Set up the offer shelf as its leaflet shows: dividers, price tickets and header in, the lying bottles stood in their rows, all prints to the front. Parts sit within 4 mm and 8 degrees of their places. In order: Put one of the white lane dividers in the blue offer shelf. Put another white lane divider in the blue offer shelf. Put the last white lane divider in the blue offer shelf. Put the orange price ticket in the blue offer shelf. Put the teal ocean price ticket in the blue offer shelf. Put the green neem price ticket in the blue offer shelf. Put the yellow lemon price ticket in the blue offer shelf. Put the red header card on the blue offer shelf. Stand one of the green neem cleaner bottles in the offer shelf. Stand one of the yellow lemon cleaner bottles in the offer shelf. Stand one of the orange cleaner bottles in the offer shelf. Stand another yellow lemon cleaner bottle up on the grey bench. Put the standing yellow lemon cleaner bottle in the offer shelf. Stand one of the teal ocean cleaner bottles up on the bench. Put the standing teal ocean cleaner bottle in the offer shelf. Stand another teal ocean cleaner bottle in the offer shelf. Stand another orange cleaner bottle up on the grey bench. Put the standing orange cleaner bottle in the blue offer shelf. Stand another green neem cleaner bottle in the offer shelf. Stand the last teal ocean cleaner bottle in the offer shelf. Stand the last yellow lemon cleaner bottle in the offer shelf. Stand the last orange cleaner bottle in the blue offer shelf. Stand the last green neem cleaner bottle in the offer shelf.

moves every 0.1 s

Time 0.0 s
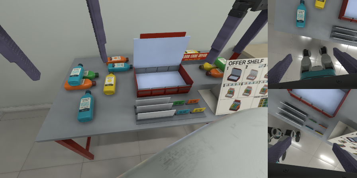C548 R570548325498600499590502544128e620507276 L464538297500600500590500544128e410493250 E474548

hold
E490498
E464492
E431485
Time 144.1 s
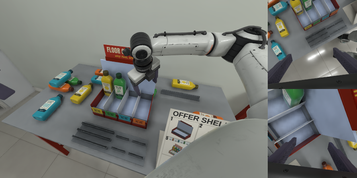C544 R518597350517594531577468555099e578532327 L418543298515597521579500439128e381513223 E470543

R548516490490494493500
R548516490490494493500e534504484
R549515491490495493500
R548515491490495493500
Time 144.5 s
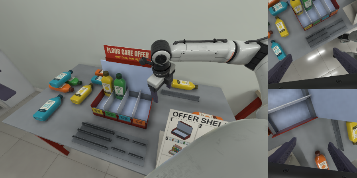C544 R539604346524595518569470566099e593535320 L418544298515597521579500439128e381514223 E470543

R548516491490494493500
R548516491489494493500
R548515491489494492500
R547515492490494492500
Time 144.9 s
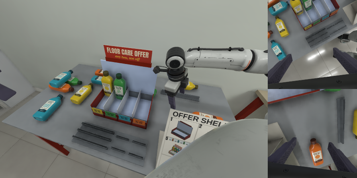C544 R560611342533594505559475577099e605539311 L418544298515597521579500439128e381514223 E470543

R547515493490494493500
R548514493489494493500
R547515493489494492500
R543517494489493491500
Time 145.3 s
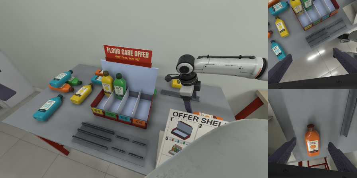C544 R580618339543590493549483585099e612541304 L418543298515597521579500439128e381514223 E470543

R538520494488493491500
R529522495487492491500
R521523496487492492500
R516521496489493492500
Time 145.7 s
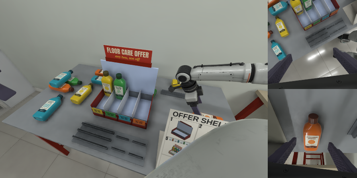C544 R593627336556581482537495593099e611543305 L418544298515597521579501439128e381514223 E470543

R512518496491494493500e487503514
R508513498493496495500
R505507500496498498500
R502504499
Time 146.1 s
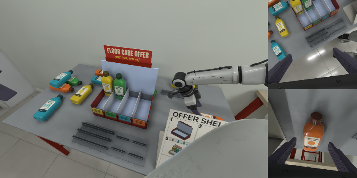C544 R596633336562576478532501595099e606544310 L418544298515597521579501439128e381514223 E470543

R500501499500499500500
hold
hold
R501503500500500500496
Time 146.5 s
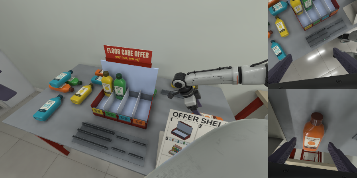C544 R596633335562576479531501595099e606544310 L418544298515597521579500439128e381514223 E470543

R502508500500501500500
R504516499
R506522498500501500506
R507524498
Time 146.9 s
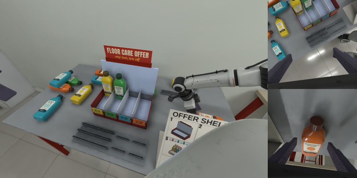C544 R598640335562575477533501594095e605546311 L418544298515597521579500439128e381514223 E470543

R507523498501500500500
R506517498
R504511498
hold
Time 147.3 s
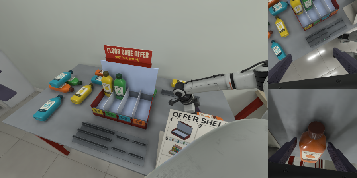C544 R600647334562575478533501594095e604548312 L418544298515597521579501439128e381514223 E470543

hold
hold
R500500500500500500460
R500500500500500500460
R500500500500500500460
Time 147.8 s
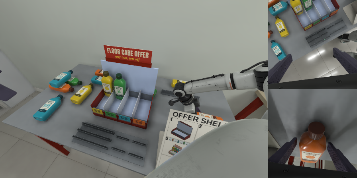C544 R600647334562575478533501595087e604548312 L418544298515597521579500439128e381514223 E470543

hold
R500500500500500500460
R500500500500500500490
R500500500500500500490
R500500500500500500490
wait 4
R500495500
R500489500
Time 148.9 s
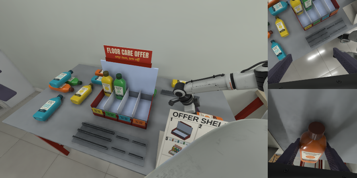C544 R600647334562576478532501595070e604548311 L418544298515597521579500439128e381514223 E470543

R500478500
R498469501500499500500
R490463504501500503500
R482463506502503506500
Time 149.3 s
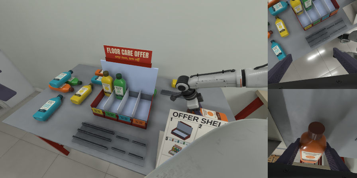C544 R598635335559578479532501595070e609544307 L418544298515597521579500439128e381514223 E470543

R476468508503507508500
R474474509503511509500
R476479508504513509500
R479482507504513508500
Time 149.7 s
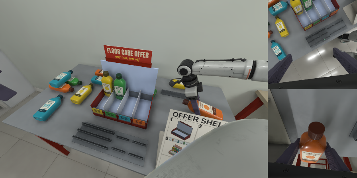C544 R588624338544587476546501589070e611542305 L418544298515597521579500439128e381514223 E470543

R481484506505512508500
R481485506506513508500
R482486505506513508500
R484486505506513507500
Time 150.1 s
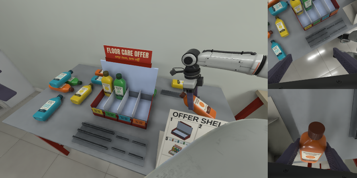C544 R580618341527593477562501578070e613541303 L418544298515597521579500439128e381514223 E470543

R485487506506513507500
R485487506506513507500
R486487505507513506500
R486487505508513506500
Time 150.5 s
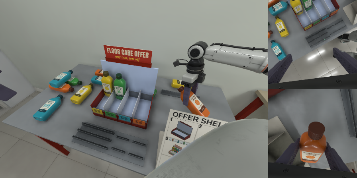C544 R573613343513598483577501564070e615540300 L418544298515597521579500439128e381514223 E470543

R486487504508513506500
R486487504508513505500
R486487505508513505500
R487488506508513505500
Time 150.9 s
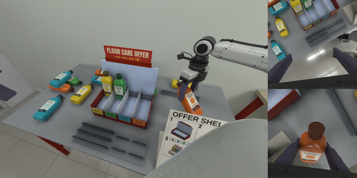C544 R567608345501600495588501547070e618540295 L418544298515597521579500439128e381514223 E470543

R487487505509513504500
R486487505509513504500
R486487505509512504500
R486487506509512503500
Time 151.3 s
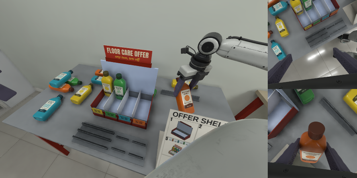C544 R561603348495599510596502529070e620540292 L418544298515597521579500439128e381514223 E470543

R487487506510513502500e500503499
R486486506510513502500
R486485506511512502500
R485485506511511502500
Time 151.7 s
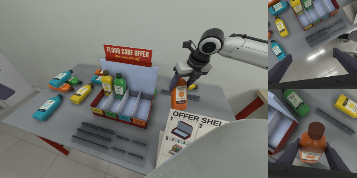C544 R555597351496596527599502511070e620540293 L418543298515597521579500439128e381513223 E470543

R485485505511511501500
R484484506511511500500
R483484507512511499500
R482484507513510499500e484493522
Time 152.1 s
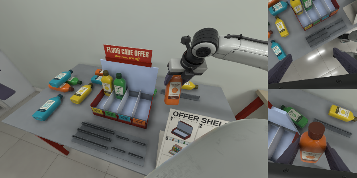C544 R548590354502590544600501494070e616539299 L418543298515597521579501439128e381513223 E470543

R478484506514509499500
R474487505514508499500e472489531 Le500499499
R468493504513508498500
R464495505514508497500
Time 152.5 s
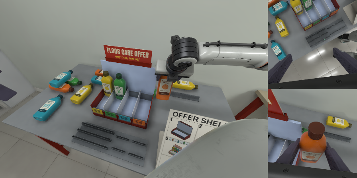C544 R537586357511578562598501481070e603535313 L418544298515597521579500439128e381514223 E470543

R461502507512507498500
R462505510510505498500
R469508512506503499500
R478510512504501500500e471502510
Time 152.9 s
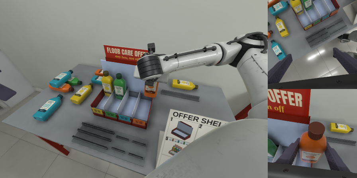C544 R521589361519567571596501473070e581536326 L418544298515597521579501439128e381513223 E470543

R487508509502500500500 Le500500499
R493504506
hold
hold
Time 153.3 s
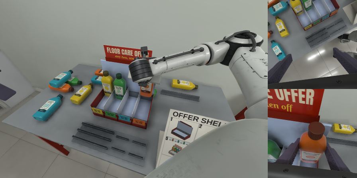C544 R517591364519566572596502473070e576535328 L418543298515597521579501439128e381513223 E470543

hold
hold
R500498500501500500500
hold
R500501499
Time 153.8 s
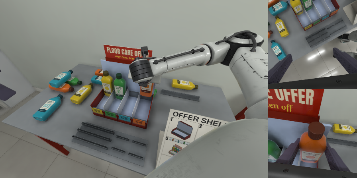C544 R517591364519566573596502473070e576535328 L418543298515597521579500439128e381513223 E470543

R500505500501500499500
R500512501
R500521500
R499526499
